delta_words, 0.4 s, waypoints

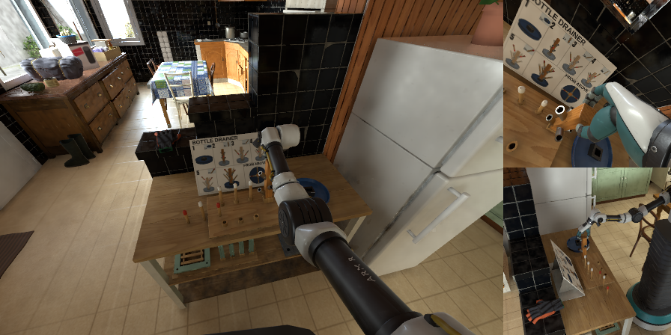R 81 528 651, 0 100 0, -23 0 97, 42, tips 15 18 124, 23 76 125, 6 76 125, -10 40 66, -21 39 59. Base. Head -5 40. Camera 789, 0 65 76, 100 0 0

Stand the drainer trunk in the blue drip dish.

R down 5 near 1 tipaway 0 close 24t500506500i500492500m500492500r500500500l500500501
